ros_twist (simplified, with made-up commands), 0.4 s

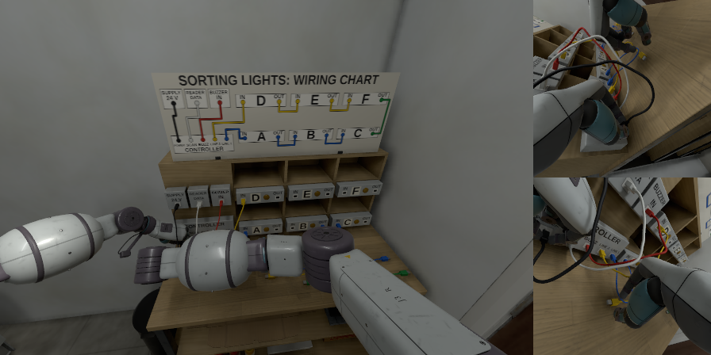R 624 200 57, 10 -23 -97, 83 -52 21, 11, tips 22 36 153, 23 80 155, 8 55 93. L 756 362 57, 46 8 -88, -17 99 -1, 0, tips 21 -45 153, 24 -71 154, 8 -56 78. Base. Head 0 29. Camera 156 0 695, 88 0 -48, 0 -100 0

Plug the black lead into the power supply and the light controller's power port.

right_twist: {linear: {x: 0.000, y: 0.000, z: 0.000}, angular: {x: 0.00, y: 0.00, z: 0.00}}
right_gripper: {position: 0.011}
right_thumb: {thumb_x: 0.000, thumb_y: 0.000, thumb_z: 0.000}
right_index: {index_x: 0.000, index_y: 0.000, index_z: 0.000}
right_middle: {middle_x: 0.000, middle_y: 0.000, middle_z: 0.000}
left_twist: {linear: {x: 0.007, y: 0.001, z: 0.000}, angular: {x: 0.00, y: 0.00, z: 0.00}}
left_gripper: {position: 0.000}
left_thumb: {thumb_x: 0.000, thumb_y: 0.000, thumb_z: 0.000}
left_index: {index_x: 0.000, index_y: 0.000, index_z: 0.000}
left_middle: {middle_x: 0.000, middle_y: 0.000, middle_z: 0.000}
cmd_vel: {linear: {x: 0.000, y: 0.000}, angular: {z: 0.000}}
head: {pan: 0.00, tilt: 0.00}
